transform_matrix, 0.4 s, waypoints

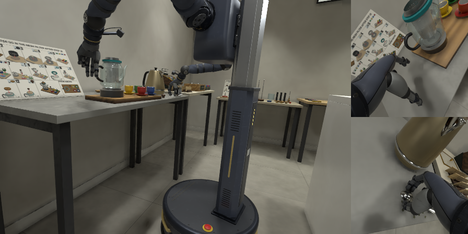R 539 -339 814, 1 0 -100, 98 -22 1, 33, tips 15 23 123, 24 71 125, 6 71 124, -10 40 62, -21 39 57. L 400 460 932, 0 0 -100, -94 34 0, 96, tips 15 12 123, 24 -106 124, 7 -106 126, -10 -40 66, -21 -39 60. Base. Camera -366 952 931, 55 -82 -19, -82 -56 7
right matrix: 0.216 0.976 0.009 0.539 0.976 -0.216 0.000 -0.339 0.002 0.009 -1.000 0.814; gripper: 0.033; thumb: 0.015 0.023 0.123; index: 0.024 0.071 0.125; middle: 0.006 0.071 0.124; ring: -0.010 0.040 0.062; little: -0.021 0.039 0.057
left matrix: -0.339 -0.941 0.003 0.400 -0.941 0.339 0.003 0.460 -0.004 -0.002 -1.000 0.932; gripper: 0.096; thumb: 0.015 0.012 0.123; index: 0.024 -0.106 0.124; middle: 0.007 -0.106 0.126; ring: -0.010 -0.040 0.066; little: -0.021 -0.039 0.060
base: 0.000 0.000 0.000

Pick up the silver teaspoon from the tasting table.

right matrix: 0.216 0.976 0.011 0.539 0.976 -0.216 -0.001 -0.339 0.002 0.011 -1.000 0.813; gripper: 0.027; thumb: 0.015 0.026 0.123; index: 0.024 0.068 0.125; middle: 0.006 0.069 0.124; ring: -0.010 0.041 0.059; little: -0.021 0.041 0.054
left matrix: -0.339 -0.941 0.003 0.400 -0.941 0.339 0.004 0.460 -0.004 -0.002 -1.000 0.932; thumb: 0.014 0.012 0.123
